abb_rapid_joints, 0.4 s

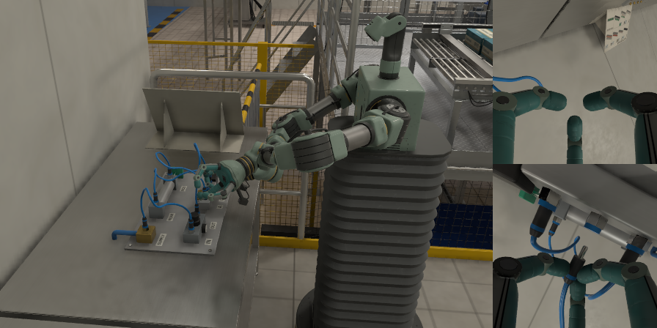R joints 61 -10 -91 74 20 -111 44, 631 123 101, 96 -12 -23, 14 99 6, 7, tips 0 -15 132, 4 8 131, -8 8 130. L joints 101 53 -124 117 57 -127 78, 586 449 229, 70 69 -18, -71 70 -6, 23, tips 0 19 132, 17 -9 132, -17 -10 133. Torso joints 441. Base. Camera 345 1576 912, 9 -88 -46, -100 -10 0
T_ROB_R: MoveAbsJ [60.5,-10.0,-90.8,73.9,20.4,-111.3,43.7], vmax, fine, tool0;
T_ROB_R: g_MoveTo 7.4;
T_ROB_R: Set_thumb [0.0,-14.6,132.3];
T_ROB_R: Set_index [4.3,8.3,130.8];
T_ROB_R: Set_middle [-7.6,8.2,130.3];
T_ROB_L: MoveAbsJ [101.4,52.9,-124.3,117.5,57.3,-127.5,77.9], vmax, fine, tool0;
T_ROB_L: g_MoveTo 22.6;
T_ROB_L: Set_thumb [0.0,18.9,132.5];
T_ROB_L: Set_index [16.8,-9.2,132.1];
T_ROB_L: Set_middle [-17.1,-10.1,132.8];
Set_torso [441.0];
Set_base [0.0,0.0,0.0];

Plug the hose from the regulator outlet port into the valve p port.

T_ROB_R: MoveAbsJ [59.8,-10.0,-92.1,72.4,18.8,-109.8,44.5], vmax, fine, tool0;
T_ROB_R: g_MoveTo 0.0;
T_ROB_R: Set_thumb [0.0,3.6,119.0];
T_ROB_R: Set_index [-11.7,-6.7,112.6];
T_ROB_R: Set_middle [9.4,-5.8,113.2];
T_ROB_L: g_MoveTo 22.7;
T_ROB_L: Set_thumb [0.0,18.9,132.4];
T_ROB_L: Set_index [16.7,-9.2,132.2];
T_ROB_L: Set_middle [-17.0,-10.1,132.9];
